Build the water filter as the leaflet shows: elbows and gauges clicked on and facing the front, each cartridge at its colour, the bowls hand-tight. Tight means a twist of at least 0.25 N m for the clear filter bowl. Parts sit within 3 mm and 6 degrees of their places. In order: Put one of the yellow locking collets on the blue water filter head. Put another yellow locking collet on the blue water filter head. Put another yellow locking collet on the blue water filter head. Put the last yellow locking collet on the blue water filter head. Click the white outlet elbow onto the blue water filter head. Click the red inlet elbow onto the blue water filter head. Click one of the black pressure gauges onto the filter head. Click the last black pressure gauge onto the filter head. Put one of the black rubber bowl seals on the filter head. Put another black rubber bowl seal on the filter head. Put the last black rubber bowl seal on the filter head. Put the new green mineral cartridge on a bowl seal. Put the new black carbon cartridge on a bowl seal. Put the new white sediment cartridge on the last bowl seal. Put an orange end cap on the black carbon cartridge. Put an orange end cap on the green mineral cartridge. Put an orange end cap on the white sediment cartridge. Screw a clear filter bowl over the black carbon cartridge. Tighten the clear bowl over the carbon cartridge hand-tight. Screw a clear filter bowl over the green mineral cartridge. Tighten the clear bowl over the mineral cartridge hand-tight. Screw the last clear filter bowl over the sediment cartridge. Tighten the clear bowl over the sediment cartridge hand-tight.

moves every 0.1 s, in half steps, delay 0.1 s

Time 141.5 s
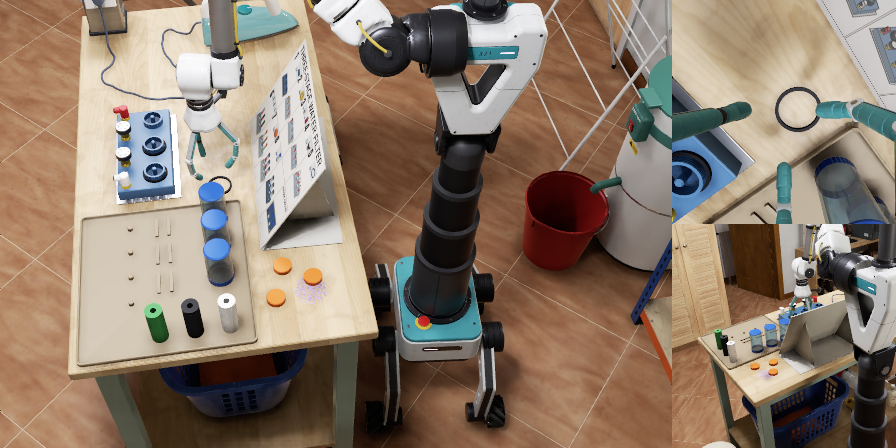C551 R427870592500600501551501414070t500458700i535520699m464521700e454709608

R515522494
R507512496
hold
hold
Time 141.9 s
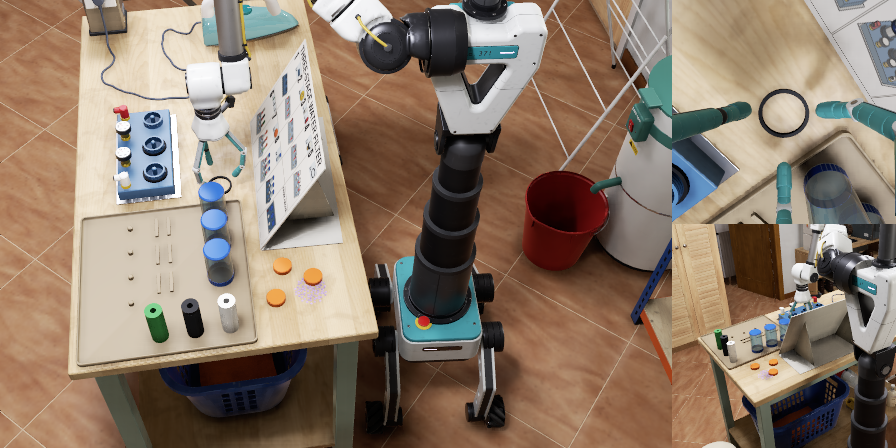C551 R430875590500600500550500414070t500458700i535520699m464521700e453715616

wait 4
R503500501
hold
hold
hold
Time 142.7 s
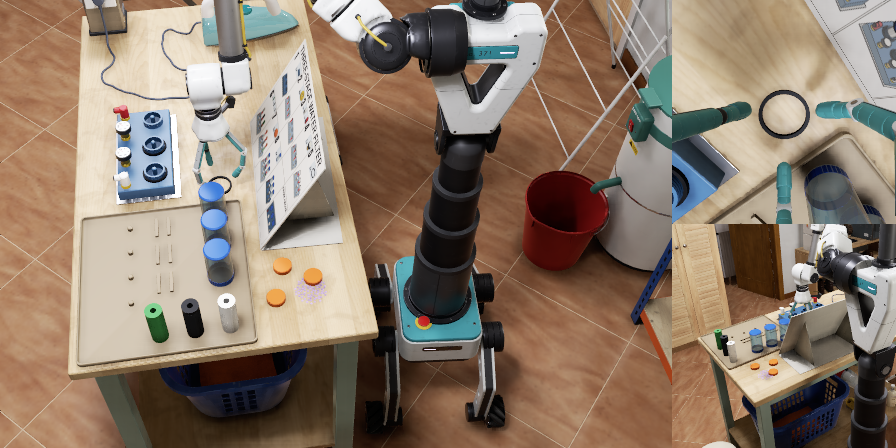C551 R430875590500600500550500414070t500458700i535520699m464521700e453716616

R504510500
R505522502
R504536503
R504542503
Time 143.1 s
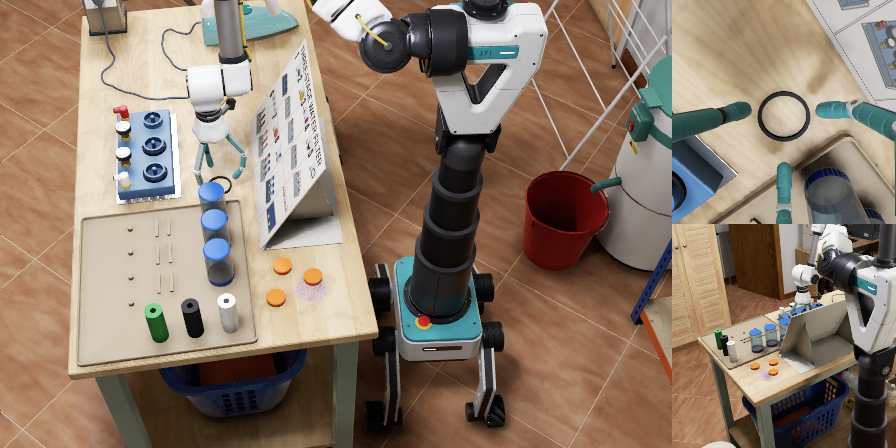C551 R430877591500600500550500414070t500458700i535520699m464521700e452717617

R503538501
R504530498
R504520498
R504512498
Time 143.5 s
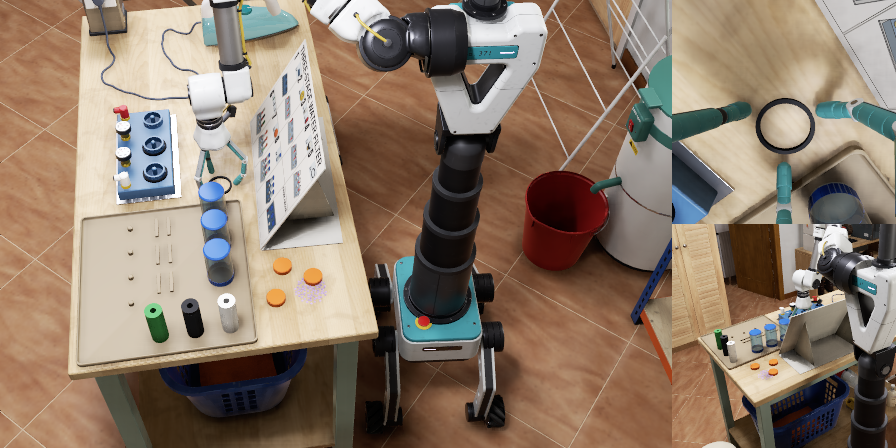C551 R430883591500600500550500414070t500458700i535520699m464521700e450724620

hold
R503502501
hold
hold
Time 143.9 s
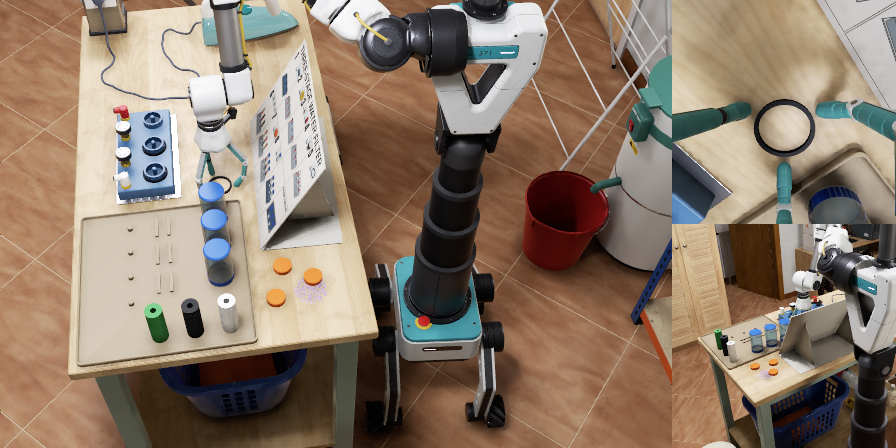C551 R430884591500600500551500414070t500459700i535520699m464521700e450726621

Rm500499500
hold
Rt500505500i496498501m504497500
hold
Rt500505500
Rt500505500i496497500m504497500
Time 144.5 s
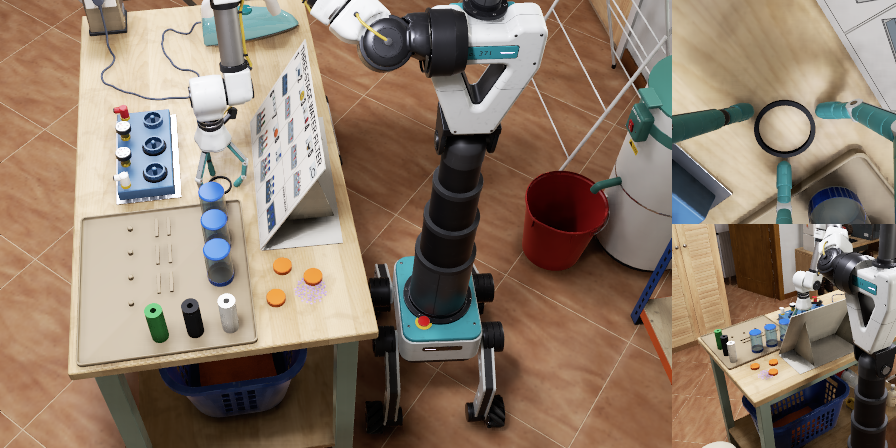C551 R431884591500600500550500414065t500462700i534520699m466520700e450726621

Rt500505500i496497500m504498500
Rt500505500m504498500
Rt500505500i496498500m504497500
Rt500501500i496498500m500499500
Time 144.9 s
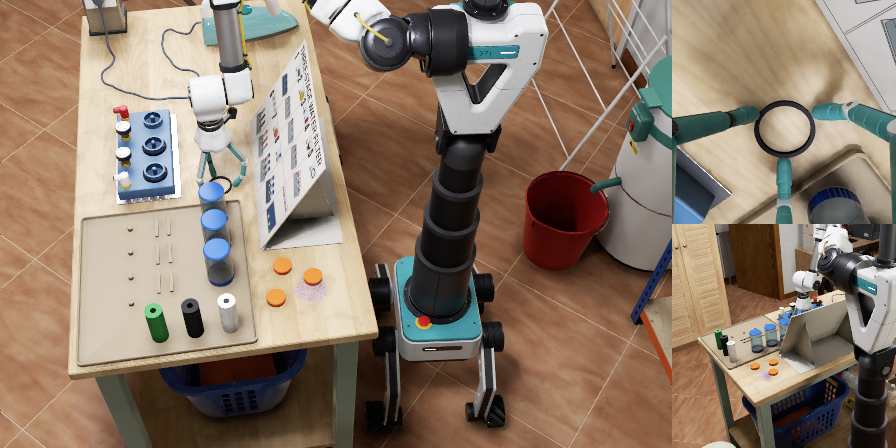C551 R430884591500600500551500414058t500467700i532518699m469518700e449726621

Ri496498500
Ri496497500
hold
Ri499500500
Rt500505499i495497499m506497499
Rt500509498i491495498m510494498
R502500499
R502498499
R502496499
R502492499
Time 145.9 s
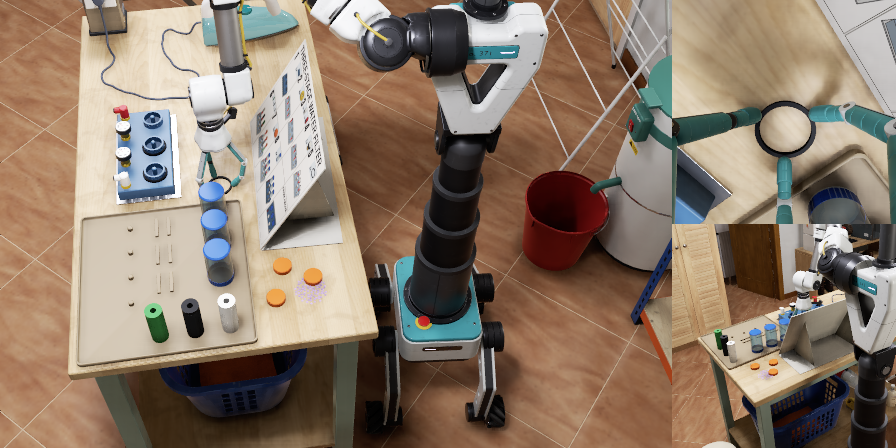C551 R430884591500600500551500414053t500469699i529517699m470518699e449726621

R502486499
R502482499t500505499i492496499m507496499
R504470503t500506499i491495498m509495498
R504458512500498500500t500507499i489494498m510494498
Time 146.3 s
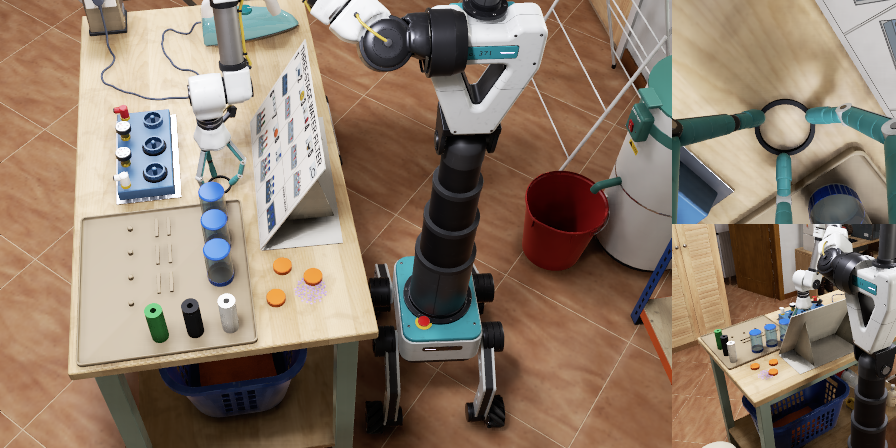C551 R430883591500600500550500414045t500473698i526515699m473515699e450724620

R500448534500496500500t500509498i488493497m512493497
R495444564500494500500
R486446593500490500500
R474448618500488500500
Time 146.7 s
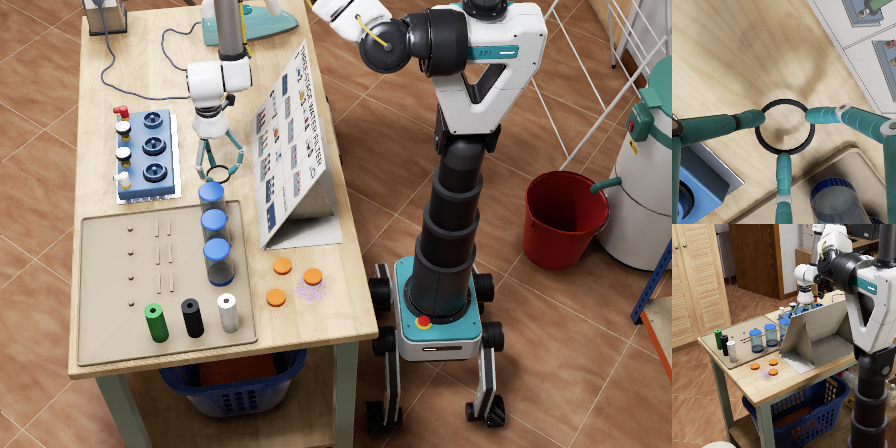C551 R430876596500600500552500415045t500473699i526515699m474515699e453715615

R455454630500486500500
R438458632500484500500
R419462624500484500500
R400466614500484500500
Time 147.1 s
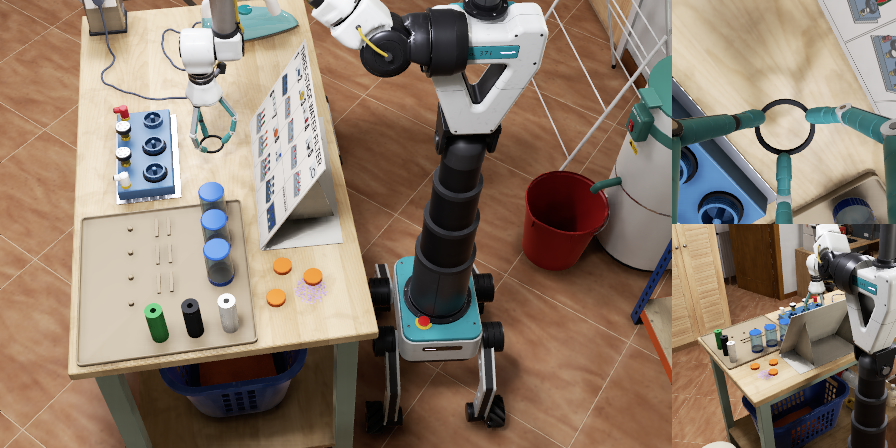C551 R423868615500600500558500418045t500473699i526515699m474515699e451709597

R383472596500484500500
R370476575500484500500
R368484554501484502500
R374492535501486502500
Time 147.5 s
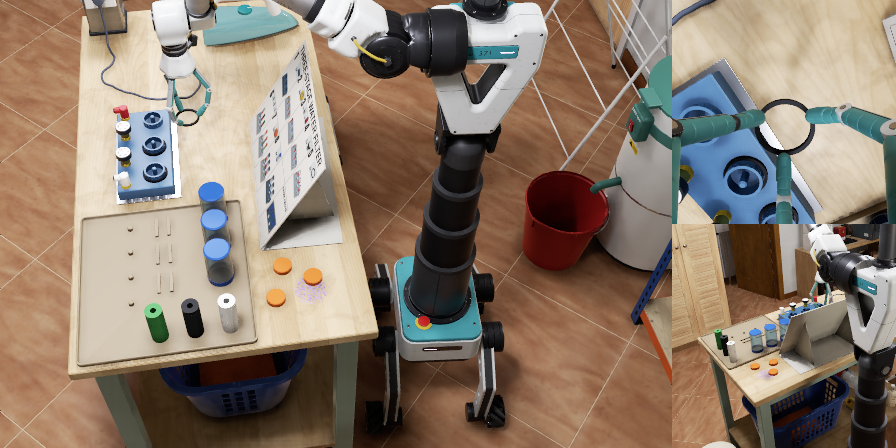C551 R405864632500600499565499424045t500473699i526515699m474515699e443719587

R397504518501488502500
R425516508
R454522502501494502500
R477522499
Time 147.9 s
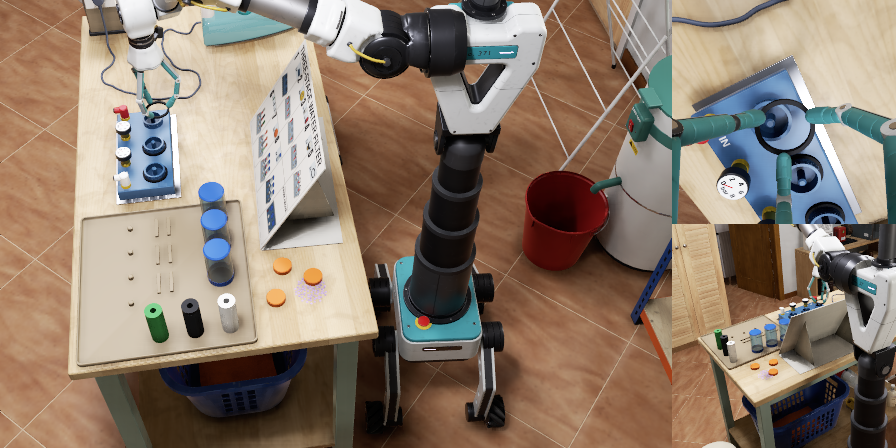C551 R387864637500600500570500429045t500473699i526515699m474515699e437731586

R493516499
R500510500
hold
R502500499
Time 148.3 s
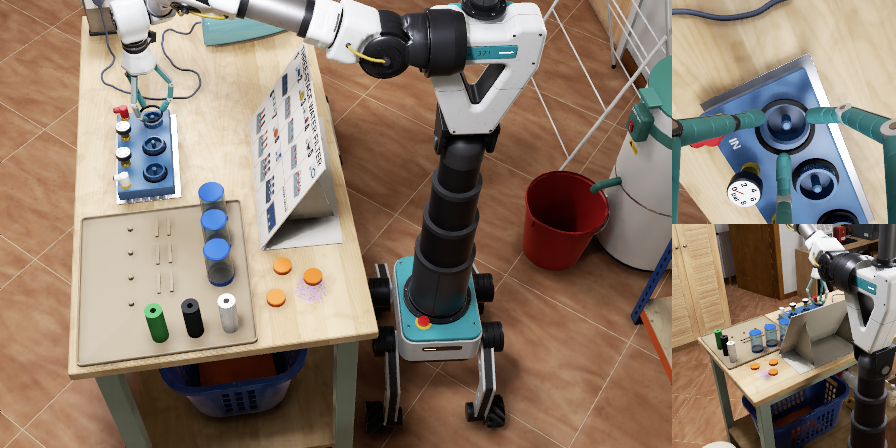C551 R384868637500600500571500430045t500473699i526515699m474515699e436735586

hold
R504498498
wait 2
R505498497502500499500
R505500497
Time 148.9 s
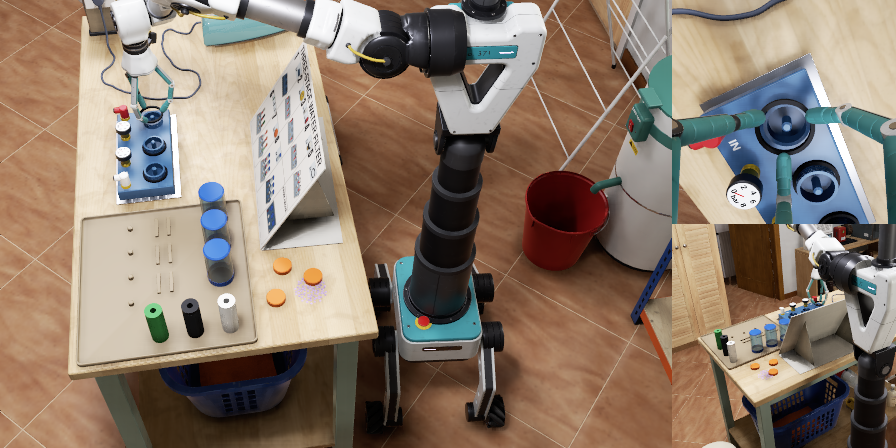C551 R384868637500600500571500430045t500473699i526515699m474515699e436736586

R504504495
R505506497502500499500
R504506498e491528487
R504506498e489534483
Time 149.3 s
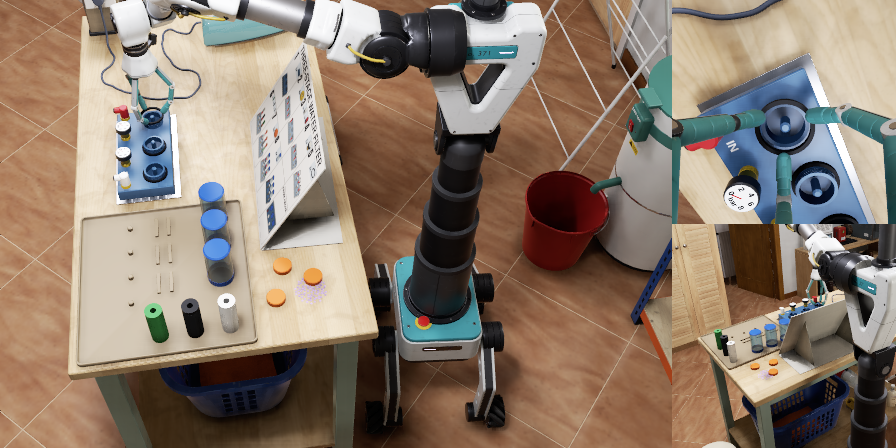C551 R384869637500600501571500430045t500473699i526515699m474515699e436736586

R504506498e488536481
R504506498e489536483
R504504498e490532485
R504504498500500500500e491532487
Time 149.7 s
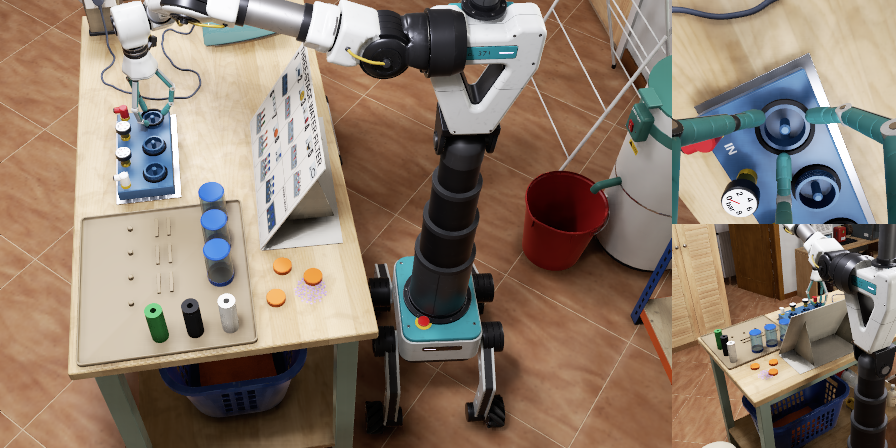C551 R384871637501600501571500430045t500473699i526515699m474515699e435739583

hold
hold
hold
hold
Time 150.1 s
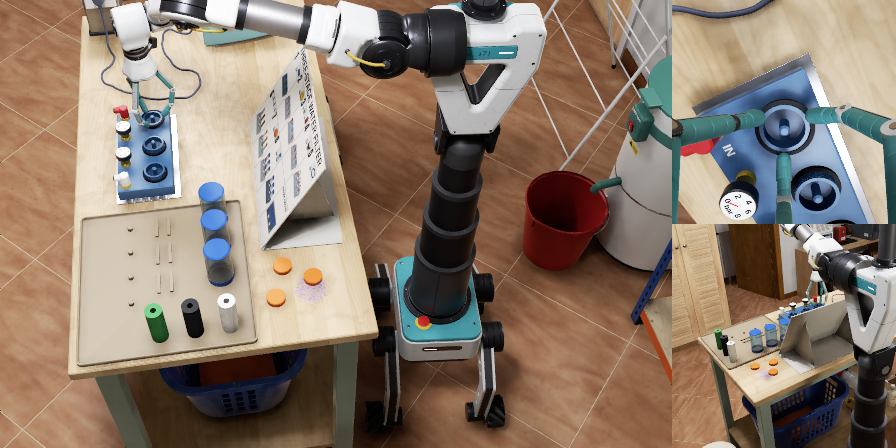C551 R384872637501600501571500430045t500473699i526515699m474515699e434741582

hold
hold
hold
R502494499
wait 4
R504502498
R504506498e492530493
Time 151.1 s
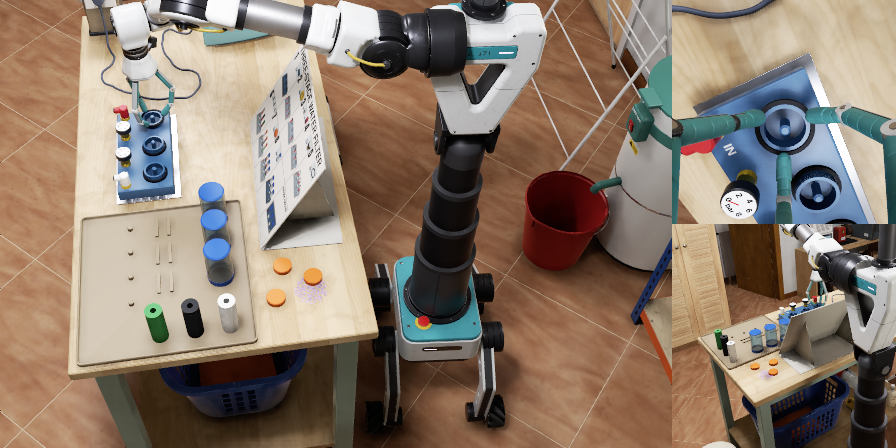C551 R384871637501600501571500430045t500473699i526515699m474515699e434740582

R504512498e492534489
R503512501e489542488
R504512498e490538489
R504512498e491538491
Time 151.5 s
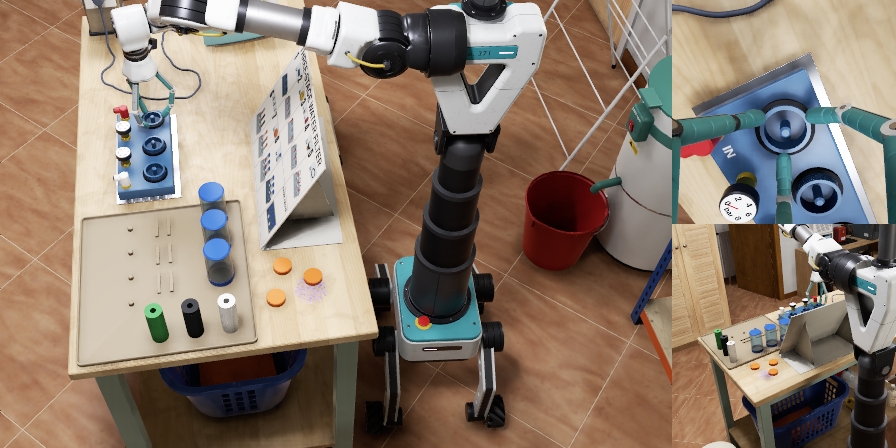C551 R384873637501600501571501430045t500473698i526515699m474515699e433743580

R504510498
hold
hold
hold
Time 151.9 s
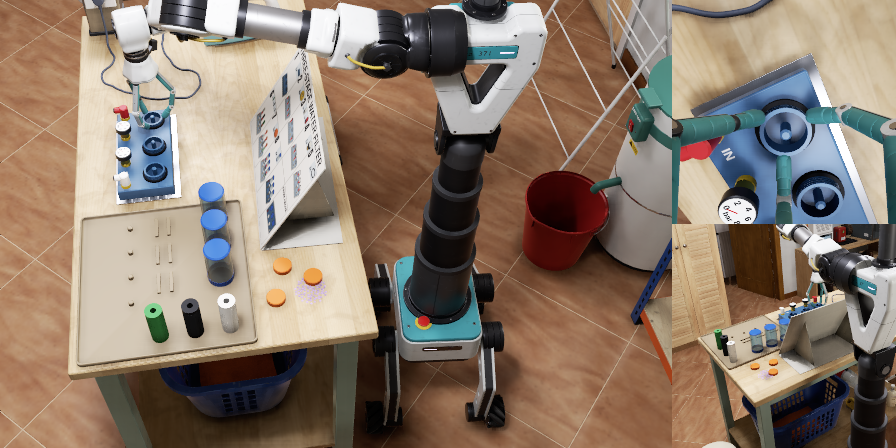C551 R384874637501600501571501430045t500473698i526515699m473515699e433745579

Rt500507499i489494498m510494498
R504502498t500498500i498498499m502499499
Rt500489501i507504501m494504501e495524491
R504500498t500486501i510506501m491506501
R504498498t500488501i510506501m490506501
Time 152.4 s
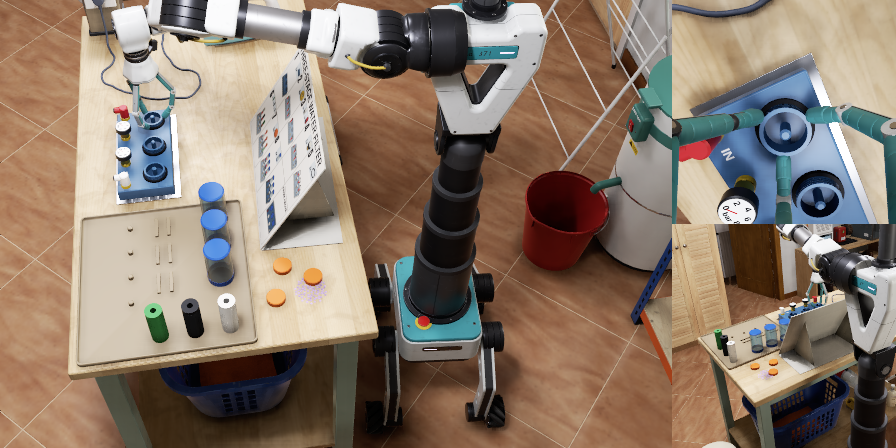C551 R384874637501600501571500430049t500469699i527515699m473515699e433745579

R504492498t500495500i505503500m495503500e497518490
R504486498t500499500i501501500e496518488
R505480497e498512488
R506466486
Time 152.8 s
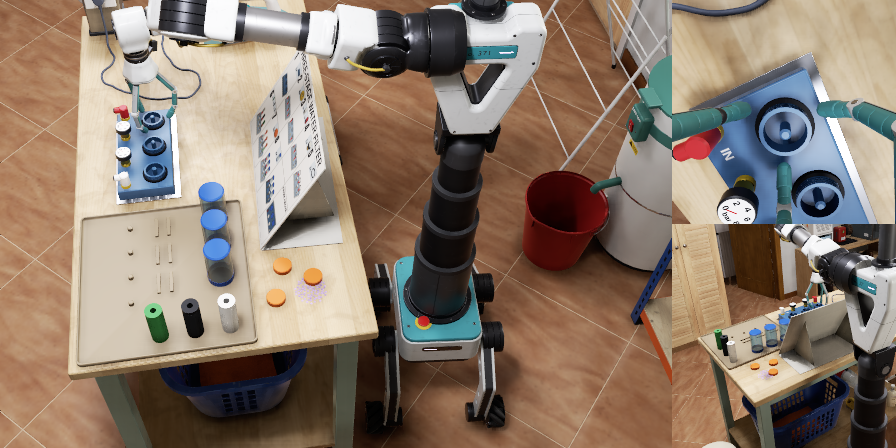C551 R384874637501600501571500430071t500458700i536521700m464521700e433747577

R508452469500498500500
R513442434500494500500
R520440401500490500500
R525442367498486501500
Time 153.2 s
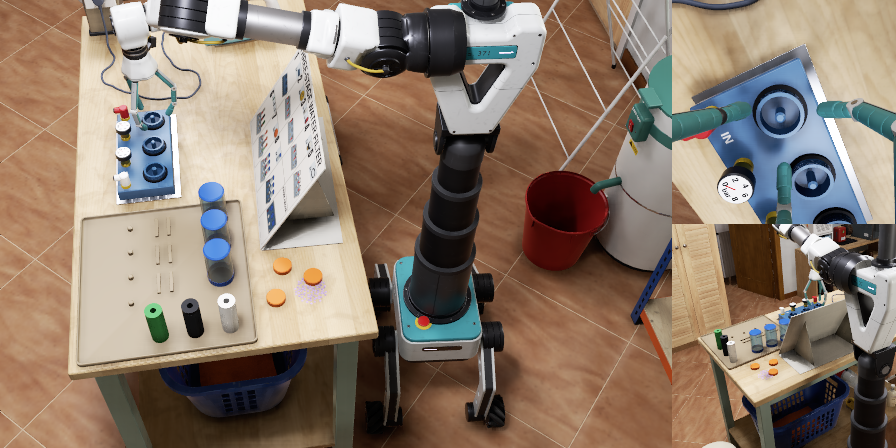C551 R385868633501600501572500430071t500458700i536521700m464521700e434740574

R528448347498484501500
R530454333498484501500
R531460328497482499500
R530466326499482498500
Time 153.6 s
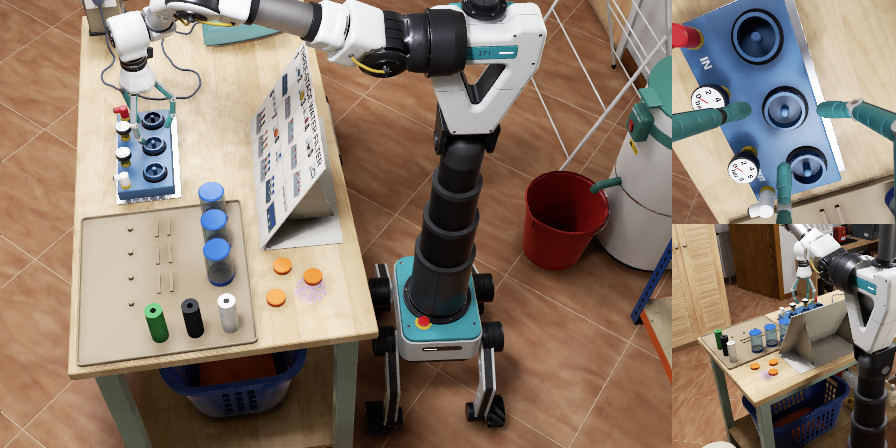C551 R389859610500600501577501436071t500458700i536521700m464521700e442723566

R530470326499482498500
R531472328498484501500
R533474327497484499500m501499500
R533476327497482499500e543484423
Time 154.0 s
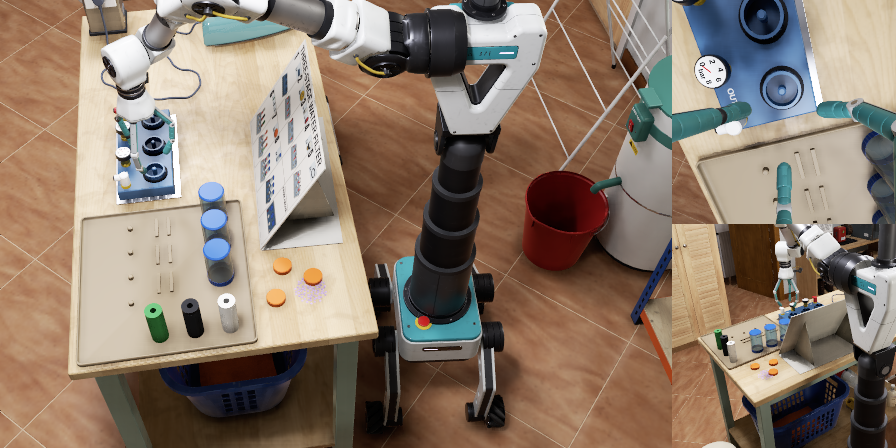C551 R393855582500600501583501444071t500458700i536521700m464521700e451713556

R531478328497482499500
R532480325500482500500
R533482327500484500500
R533482327500484500500
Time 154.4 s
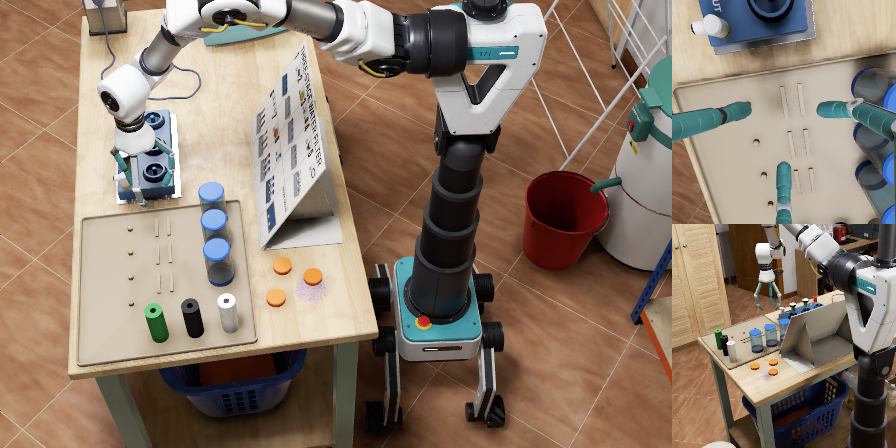C551 R397851554500600500588500452070t500458700i536521700m464520700e459709543

R533484327497482499500e528510449
R533486327497482499500e509508475
R531488328497482499500e495512494
R530490330497482499500e483520498
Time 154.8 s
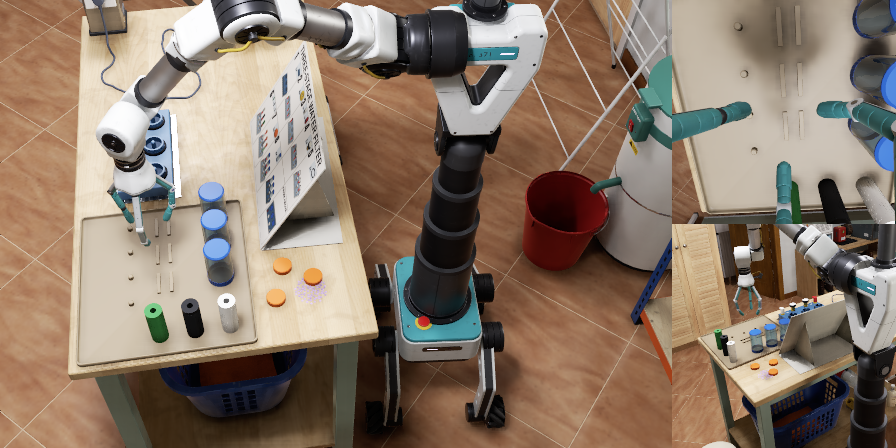C551 R402849526500600501592501461070t500458700i536521700m464520700e466708533

R529494331497484499500e476534492
R528500343498484501500e469544489
R524506361498486501500e464552487
R519516395e461556491
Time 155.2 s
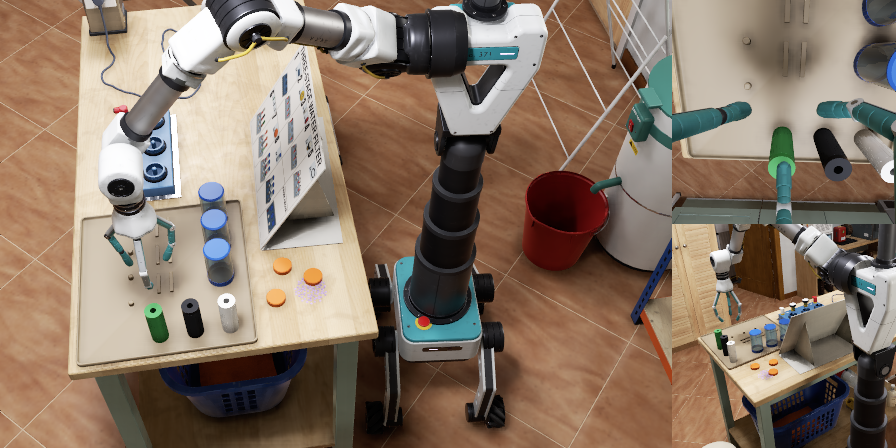C551 R407849498500600500595500470070t500458700i536521700m464520700e465711531

R514522427497494499500e463554495
R509524461e469546496
R507518483e477534499
R504510495
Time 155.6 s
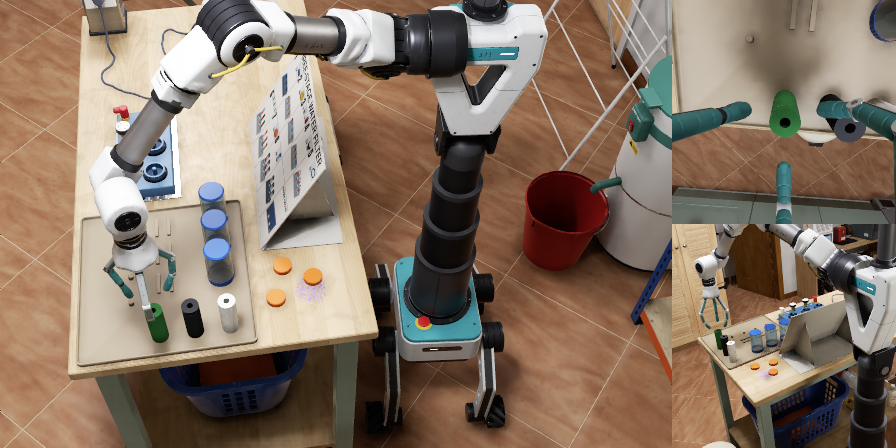C551 R409852484500600500597500474070t500458700i536521700m464520700e461718530

hold
hold
hold
hold
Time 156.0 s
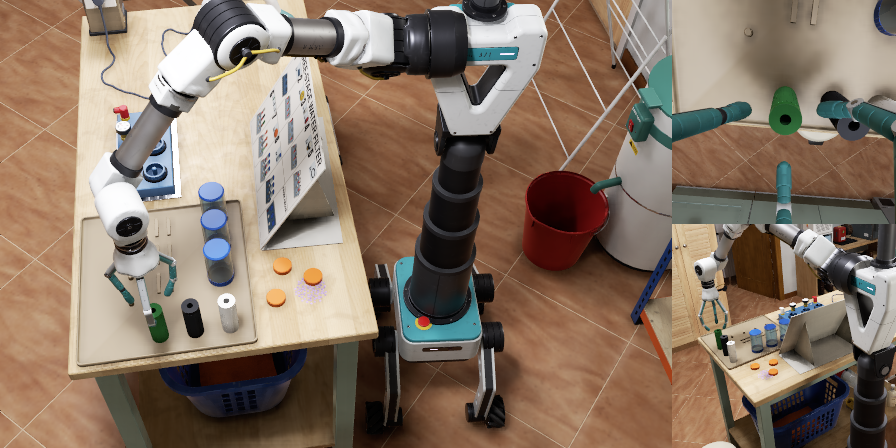C551 R409854483500600500597500474070t500458700i536521700m464520700e460719530

hold
hold
R504496507
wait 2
R502496504
hold
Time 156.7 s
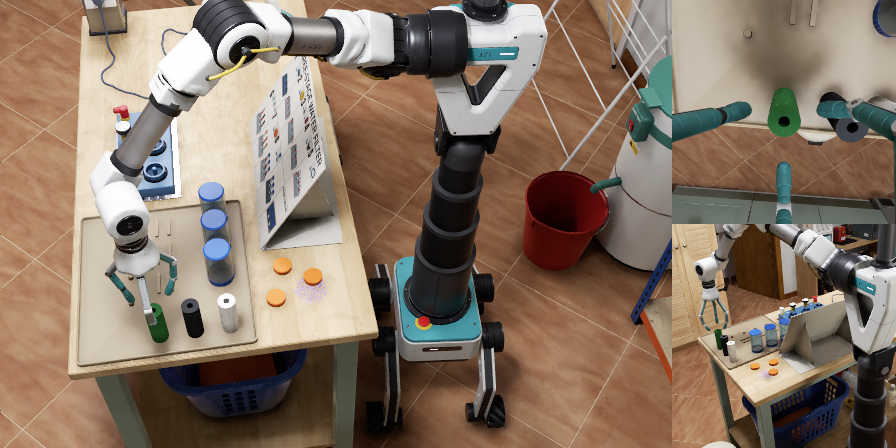C551 R409854483500600500597500474070t500458700i536521700m464520700e460719531

hold
R502508504t500505500i495497500m504498500
R502520504
R502534504t500505500i495497500m504497500
R502540504t500505500i496497500m504497500
